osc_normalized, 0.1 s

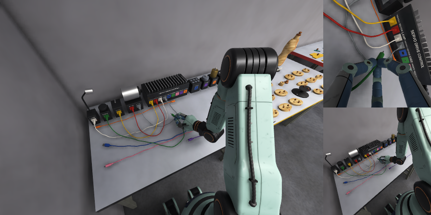R 457 -83 46, 84 30 -44, 50 -74 45, 3, tips 0 -10 148, 7 4 147, -9 5 148. Base. Camera 47 181 681, 62 -24 -75, -37 -93 0

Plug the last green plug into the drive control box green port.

[0.021, -0.011, 0.015, -0.002, -0.007, -0.021, 1.00, 0.000, 0.000, 0.000, 0.000, 0.000, 0.000, 0.000, 0.000, 0.000, 0.000, 0.000, 0.000]
